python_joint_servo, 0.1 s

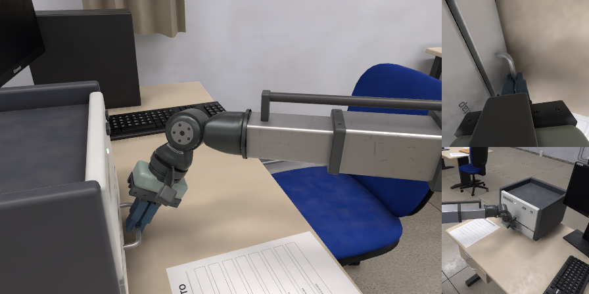R joints -60 87 125 113 17 -61 55, 421 748 777, 0 51 -86, 0 -86 -51, 9. Camera -90 747 1231, 82 -27 -50, -30 -95 2
arm.servo_j([-1.045, 1.523, 0.125, 0.113, 0.290, -1.071, 0.966])
arm.gripper.move(0.009)

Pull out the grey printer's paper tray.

arm.servo_j([-1.040, 1.523, 0.122, 0.111, 0.291, -1.073, 0.962])
arm.gripper.move(0.000)
